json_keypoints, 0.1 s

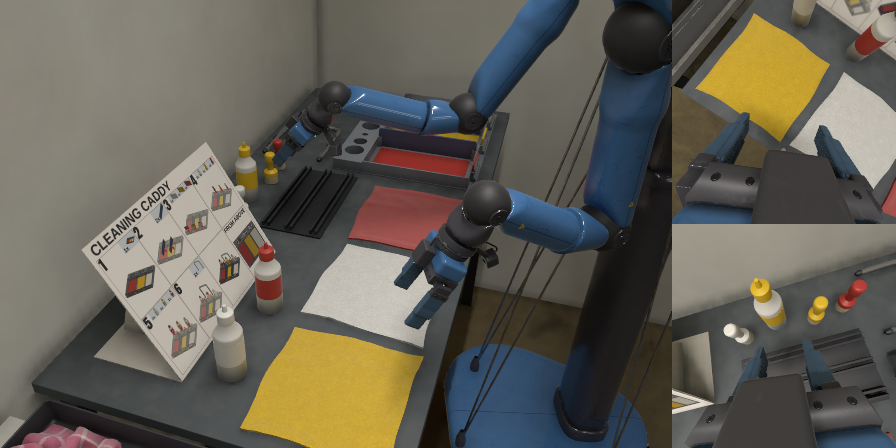R 701 -197 965, 57 -23 -79, -37 -93 0, 51. L 416 359 979, 50 7 -86, 14 -99 0, 94. Base. Camera 501 1207 1708, 4 -83 -56, -100 -5 0
{"right": {"points": [632.2, -170.0, 1059.2, 714.0, -164.2, 964.7, 687.4, -230.4, 964.5]}, "left": {"points": [356.3, 350.4, 1082.8, 424.4, 302.7, 979.2, 408.0, 415.5, 979.2]}, "base": [0.0, 0.0, 0.000]}

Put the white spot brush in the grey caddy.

{"right": {"points": [632.7, -169.0, 1059.0, 714.5, -163.2, 964.4, 687.9, -229.5, 964.3]}, "left": {"points": [356.9, 351.2, 1082.3, 424.9, 303.5, 978.6, 408.5, 416.3, 978.6]}, "base": [6.1, -46.3, 0.109]}
